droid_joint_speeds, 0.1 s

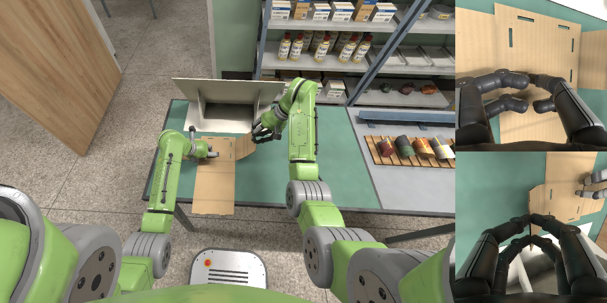R joints -2 21 22 73 146 149 40, 567 -79 962, -1 41 -91, -4 91 42, 0, tips 19 -5 146, 18 6 146, -18 6 147, -18 -5 147. L joints 1 -24 54 72 49 -93 122, 528 115 877, 39 -35 -85, 1 -93 38, 0, tips 0 -1 147, 18 -11 108, -18 -11 108, -18 11 108. Torso joints 762. Base. Head 4 58. Camera 99 4 1594, 53 4 -85, 7 -100 0

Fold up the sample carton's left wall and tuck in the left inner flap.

[0.00, 0.00, 0.00, 0.00, 0.00, 0.00, 0.00, 1.00, 0.000, 0.011, -0.011, 0.000, -0.011, -0.011, 0.000, -0.011, -0.010, 0.000, 0.010, -0.010, 0.00, 0.00, 0.00, 0.00, 0.00, 0.00, 0.00, 1.00, 0.000, 0.000, 0.000, 0.000, 0.000, 0.000, 0.000, 0.000, 0.000, 0.000, 0.000, 0.000, 0.000, 0.000, 0.000, 0.00, 0.00, 0.00]
